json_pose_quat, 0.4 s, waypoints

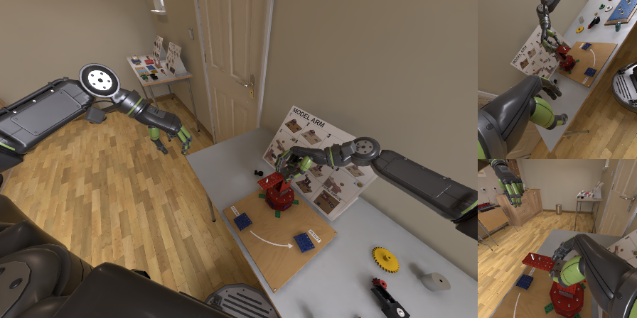R 471 -4 1003, -45 51 -74, 61 77 16, 22, tips 14 26 124, 22 58 123, 5 69 125, -10 43 56, -22 42 51. L 388 329 1082, 0 0 -100, -42 91 0, 40, tips 15 -19 125, 23 -74 125, 6 -75 126, -10 -40 66, -21 -39 60. Base. Head 18 44. Camera 101 27 1403, 68 22 -70, 31 -95 0
{"right": {"position": [0.471, -0.004, 1.003], "rotation": [0.310, -0.280, -0.889, -0.189], "gripper": 0.022, "thumb": [0.014, 0.026, 0.124], "index": [0.022, 0.058, 0.123], "middle": [0.005, 0.069, 0.125], "ring": [-0.010, 0.043, 0.056], "little": [-0.022, 0.042, 0.051]}, "left": {"position": [0.388, 0.329, 1.082], "rotation": [0.000, -0.216, 0.976, 0.000], "gripper": 0.040, "thumb": [0.015, -0.019, 0.125], "index": [0.023, -0.074, 0.125], "middle": [0.006, -0.075, 0.126], "ring": [-0.010, -0.040, 0.066], "little": [-0.021, -0.039, 0.060]}, "base": [0.000, 0.000, 0.000], "head": [0.316, 0.774]}

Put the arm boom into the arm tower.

{"right": {"position": [0.472, -0.004, 0.997], "rotation": [0.308, -0.275, -0.891, -0.190], "gripper": 0.008, "thumb": [0.014, 0.043, 0.119], "middle": [0.006, 0.056, 0.121], "ring": [-0.010, 0.044, 0.056], "little": [-0.021, 0.041, 0.052]}, "left": {"position": [0.388, 0.328, 1.083], "rotation": [0.001, -0.216, 0.976, 0.001], "gripper": 0.041, "thumb": [0.015, -0.018, 0.125], "index": [0.023, -0.075, 0.125], "middle": [0.005, -0.074, 0.125]}}
